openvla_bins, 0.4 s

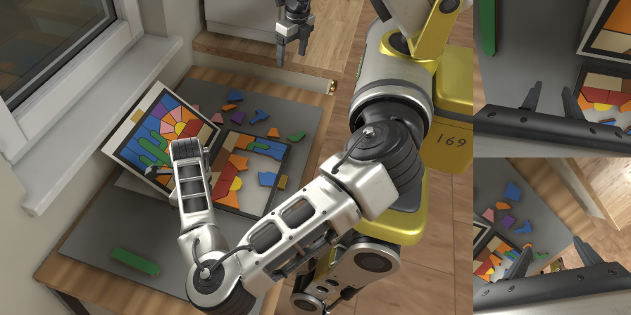R 162 -300 1119, 0 67 75, 76 -48 43, 81. L -100 131 901, 0 66 75, 39 -69 61, 40. Base. Camera 839, 0 -66 -75

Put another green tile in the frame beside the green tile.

128 128 128 128 128 128 188 77 162 106 128 130 130 93 128 128 128
